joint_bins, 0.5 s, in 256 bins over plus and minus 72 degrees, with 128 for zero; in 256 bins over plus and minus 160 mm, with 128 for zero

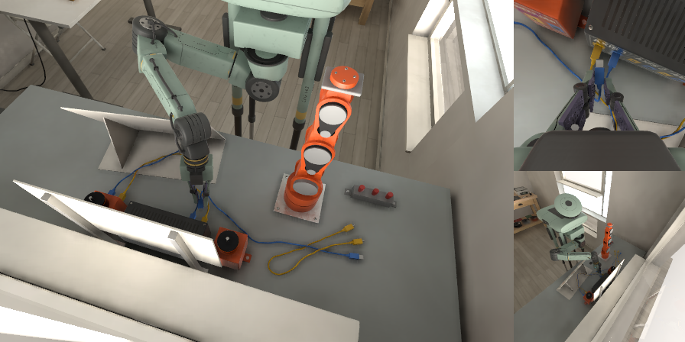R joints 86 107 -80 132 99 -73 29, 624 -88 96, 28 4 -96, 34 -94 6, 15. Torso joints 616. Base. Camera 934 152 860, -50 -11 -86, -27 96 3

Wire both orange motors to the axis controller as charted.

139 126 121 116 128 127 136 0 128 128 128 128
